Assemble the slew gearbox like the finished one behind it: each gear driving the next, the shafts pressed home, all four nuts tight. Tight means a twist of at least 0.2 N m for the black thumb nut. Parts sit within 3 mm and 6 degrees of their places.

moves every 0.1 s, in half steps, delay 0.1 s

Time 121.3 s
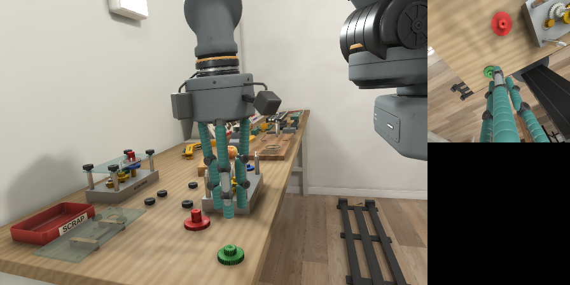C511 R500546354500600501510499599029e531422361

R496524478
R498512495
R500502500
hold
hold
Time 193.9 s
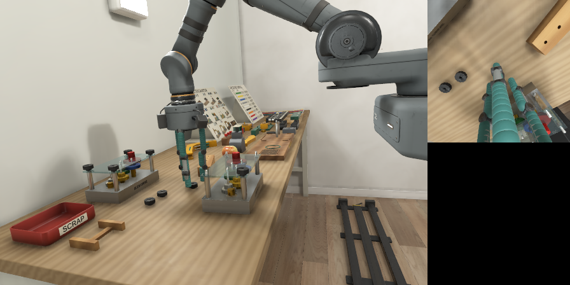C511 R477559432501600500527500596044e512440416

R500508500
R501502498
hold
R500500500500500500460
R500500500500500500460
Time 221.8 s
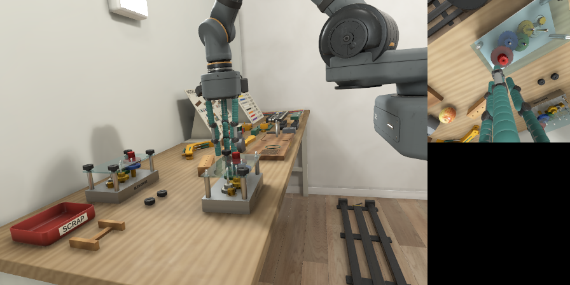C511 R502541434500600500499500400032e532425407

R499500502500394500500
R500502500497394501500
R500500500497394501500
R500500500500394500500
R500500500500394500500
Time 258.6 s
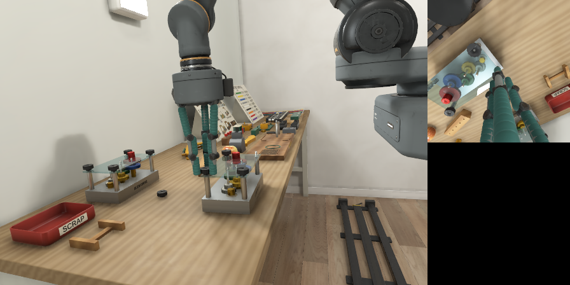C511 R490541395500600500480500402030e527423384

hold
R500500500500492500500
R500500500500454500500
R500500500500414500500
R502500501500396500500
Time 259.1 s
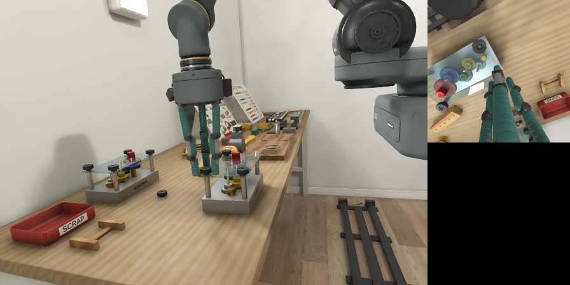C511 R490541395500600500505500400032e527423384

R502500501500394500500
R500500500500394500500
R498500499500394500500
R500500500497394501500
R500500500497394501500
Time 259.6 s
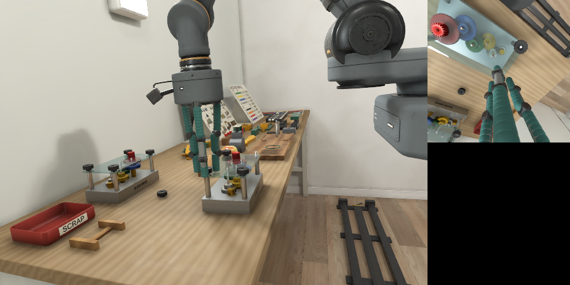C511 R490541395500600501588500452032e527422386

R499500502500392500500
R500500500500392500500
R500500500498394499500
R500500500498394499500
R500500500500394500500
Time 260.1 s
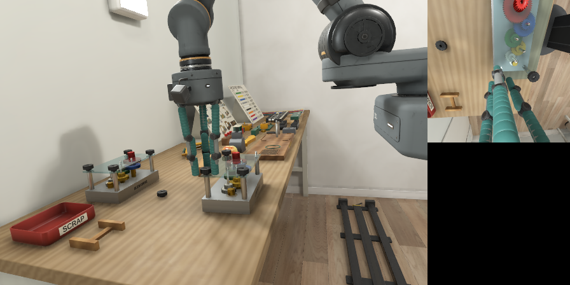C511 R490541395500600500586500551032e527422390

R500500500499394502500
R500500500498394499500
R500500500498394499500
R500502500498394499500
R500500500500394500500
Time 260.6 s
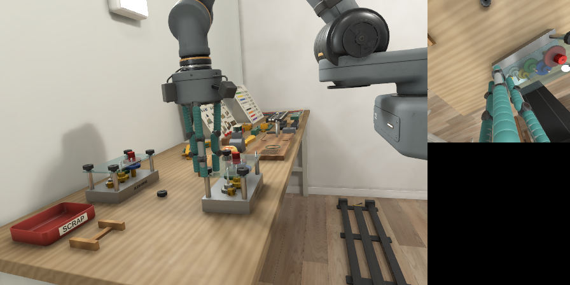C511 R490541395500600500501500600032e527422393

R500500500500394500500
R500500500498394499500
R500500500498394499500
R499500502500400500468
R500500500500438500500
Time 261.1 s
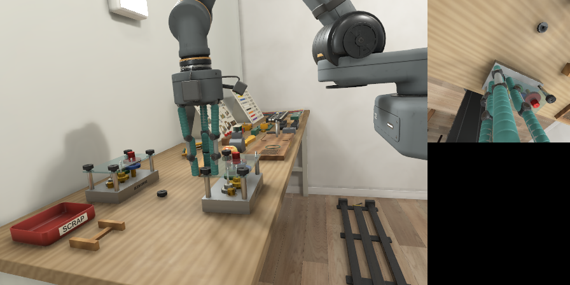C511 R490541395500600500415500553032e528422395

hold
hold
R500500500500500500500
hold
R500500500500508500500
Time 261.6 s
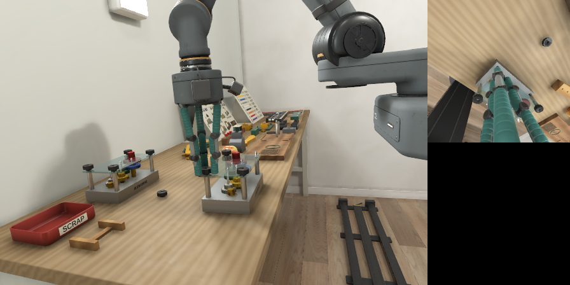C511 R490541395500600500407500537024e528423396

R500500500500548500500
R500500500500588500500
R500500500500604500500
R500500500500608500500
R500500500500610500500
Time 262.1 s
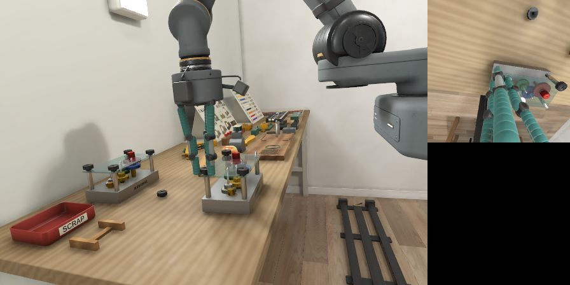C511 R490541395500600500450500586024e527422395

R500500500500610500500
R500500500500608500500
R500500500502608501500
R500500500502608501500
R500500500500608500500
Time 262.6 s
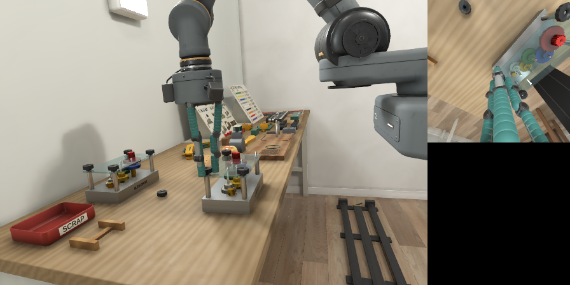C511 R490541395500600500550500587024e527422392

R500500500500610500500
R500500500501606498500
R500500500501584498500
R500500500500562500500
R500500500500554500500
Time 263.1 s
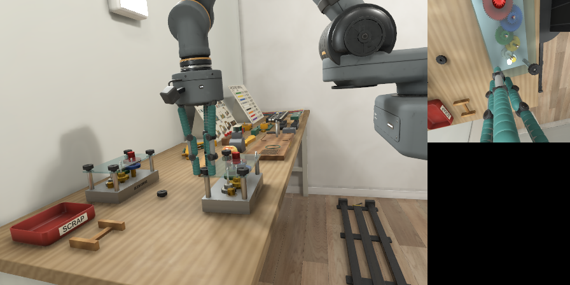C511 R490541395500600500599500512024e527422390

R500500500500552500500
R500500500500552500500
R500500500500552500500
R500500500500550500500
R500500500500550500500
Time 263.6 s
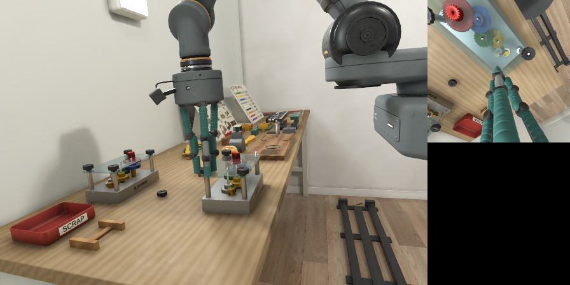C511 R490541395500600500593500463024e527422388

R500500500501552498500
R500500500501552498500
R500500500500552500500
R500500500500552500500
R500500500500540500500
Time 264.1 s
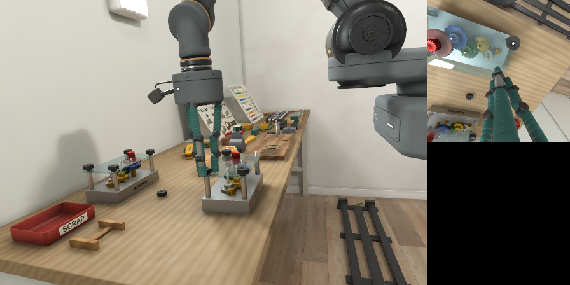C511 R490541395500600500565500424024e527423386

R500500500500492500500
hold
hold
hold
hold
R500500500500496500510
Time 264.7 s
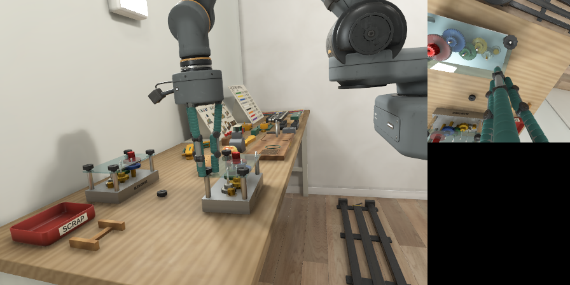C511 R490541395500600500563500422024e527423386

R500496500
R500480500
R495462504500492500513
R475460521500458500500
R451472540500418500500
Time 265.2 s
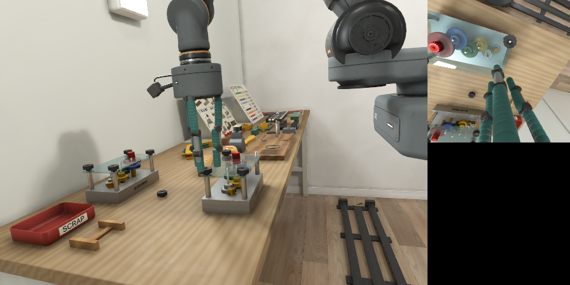C511 R489537396500600500566500425038e529421386

R435506554501400498500
R428536559500398500500
R425550559497398501500
R427550560499398502500
R431548556499398502500
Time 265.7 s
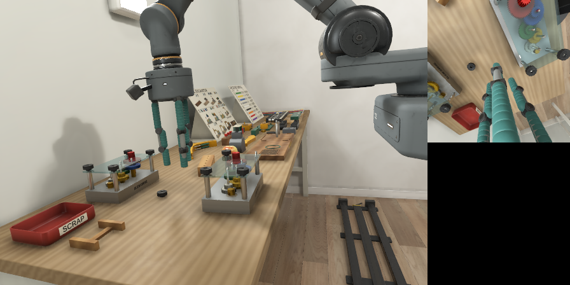C511 R472539409501600500600499504044e516430398

R440544547498398504500
R457538534498398504500
R475530521500404504500
R491516509501440503500
hold
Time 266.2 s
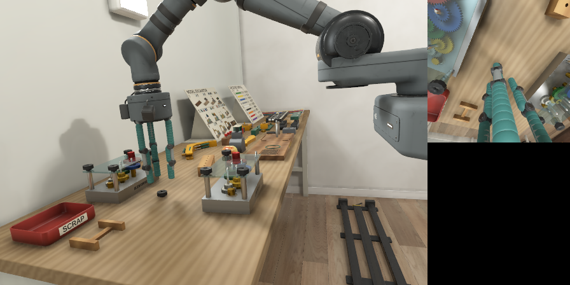C511 R458550420501600500554500584044e505444408

R498500499
hold
R499502502
R501512503499502502500
R502524505
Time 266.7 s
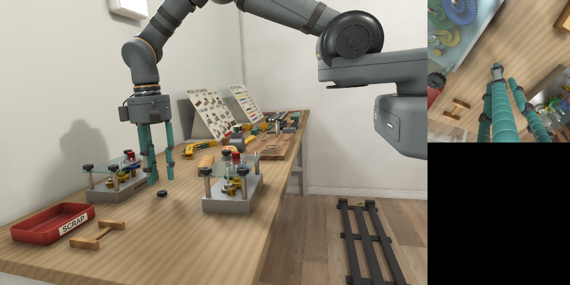C511 R458551420500600500546500589044e505444409

R503536504
R499542502500502500500
R500536500
R500522500
R500510500
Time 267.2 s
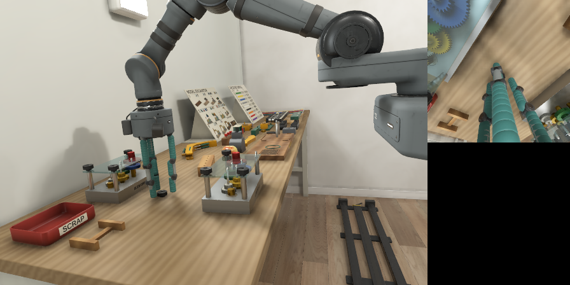C511 R458560421500600500548500588044e503449410

hold
hold
R501498498500500500460
R501498498500500500460
R500500500500500500460
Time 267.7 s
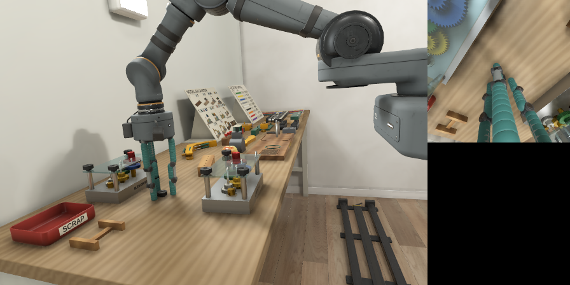C511 R458561421500600500548500588040e502450410

R500500500500500500464
R500500500
hold
hold
hold
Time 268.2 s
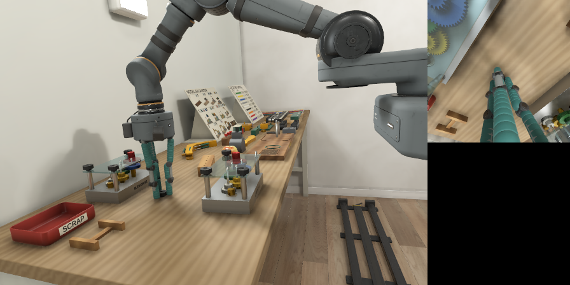C511 R458561421500600500548500588024e502450410

R500480500
R502458501500494500500
R519436503500470500500
R538424505500444500500
R564434507499434497500
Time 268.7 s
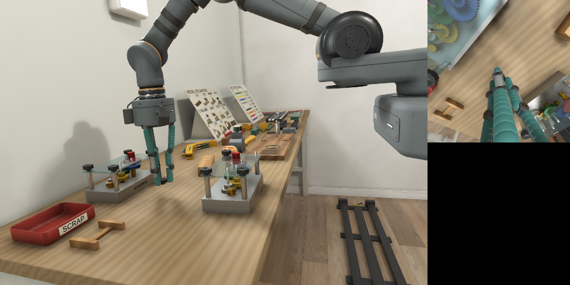C511 R461550421499600500533500594024e506444410

R586454510499432497500
R595464510499430497500
R599466510499430497500
R598468512499430497500
R596468511499430497500
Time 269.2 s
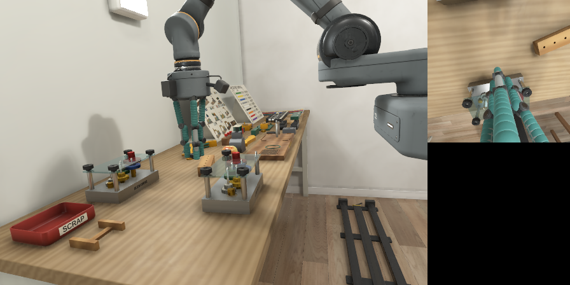C511 R485538424498600500468499595024e526426412

R597468509500432496500
R599468510500432496500
R598468512499430497500
R594476512499430497500
R575508509499432497500
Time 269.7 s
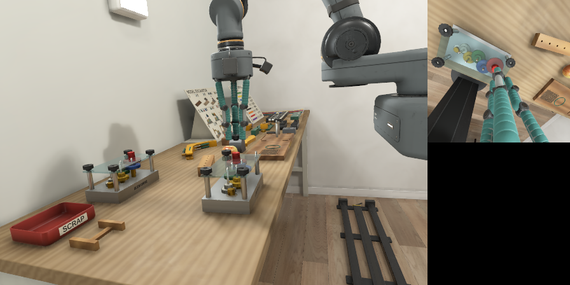C511 R511529427498600500416498555024e550416413

R554540506499432497500
R526546503499430497500
R509536500500436500500
R503518499500462500500
R500504500500488500500
